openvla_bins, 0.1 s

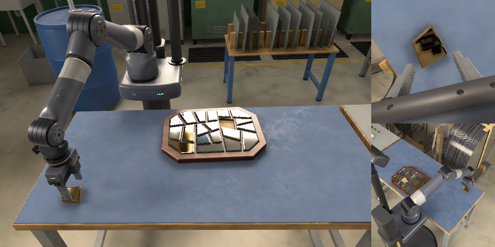R -356 199 853, 5 78 63, 9 -63 77, 69. Base. Camera 722, -5 -78 -63

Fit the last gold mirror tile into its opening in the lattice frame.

129 132 131 128 128 128 161 128 128 128
